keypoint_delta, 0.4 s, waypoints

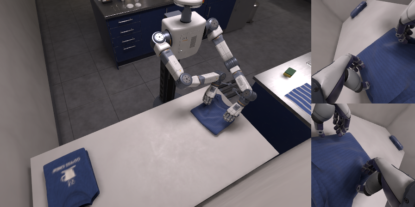R 443 1110 831, 0 100 0, -54 0 -84, 45, tips 15 17 125, 21 77 125, 4 77 125, -12 77 122, -28 79 110. L 551 1100 677, 0 100 0, 81 0 58, 45, tips 15 -17 124, 21 -77 126, 4 -77 125, -13 -77 122, -28 -80 110. Base. Camera 1183, 0 81 59, 100 0 0

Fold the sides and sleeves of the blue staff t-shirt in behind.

R500529500497500496502500503t500500500i500499500m500499500r500499500l500499500 L500539500505500502497500497t500500500i500500500m500500500r500501500l500501500 B500500500
